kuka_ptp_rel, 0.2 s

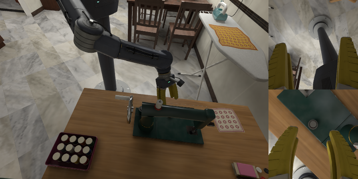R joints 79 23 -106 73 -146 71 -118, 787 -176 114, 49 -12 -87, -25 -97 0, 71. L joints 110 10 -78 117 -103 115 -136, 362 -49 493, 0 0 -100, -47 -88 0, 110. Camera 878 -619 698, -39 49 -78, 75 66 5

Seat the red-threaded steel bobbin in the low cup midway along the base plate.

R: PTP_REL {A1 0.11, A2 0.02, A3 -0.03, A4 0.23, A5 -0.05, A6 0.18, A7 0.09}
R: GRIP(70.5)
L: GRIP(110.2)
